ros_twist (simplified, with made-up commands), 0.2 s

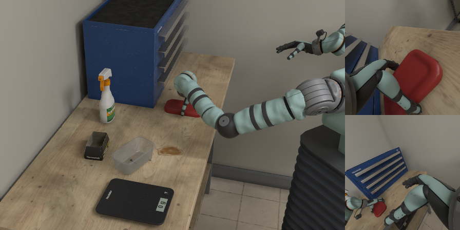R 389 44 279, 26 87 -42, 94 -33 -9, 81, tips 13 -10 103, 18 89 104, 3 90 105. L 593 366 8, 9 11 -99, -71 71 1, 81, tips 13 15 100, 18 -94 101, 3 -95 101. Camera -782 1320 1026, 71 -46 -53, -53 -85 3

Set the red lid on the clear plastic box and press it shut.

right_twist: {linear: {x: 0.000, y: 0.000, z: 0.000}, angular: {x: 0.00, y: 0.00, z: 0.00}}
right_gripper: {position: 0.081}
right_thumb: {thumb_x: 0.000, thumb_y: 0.000, thumb_z: 0.000}
right_index: {index_x: 0.000, index_y: 0.000, index_z: 0.000}
right_middle: {middle_x: 0.000, middle_y: 0.000, middle_z: 0.000}
left_twist: {linear: {x: 0.000, y: 0.000, z: 0.000}, angular: {x: 0.00, y: 0.00, z: 0.00}}
left_gripper: {position: 0.079}
left_thumb: {thumb_x: -0.001, thumb_y: -0.007, thumb_z: -0.001}
left_index: {index_x: 0.000, index_y: 0.013, index_z: 0.004}
left_middle: {middle_x: 0.000, middle_y: 0.007, middle_z: 0.001}
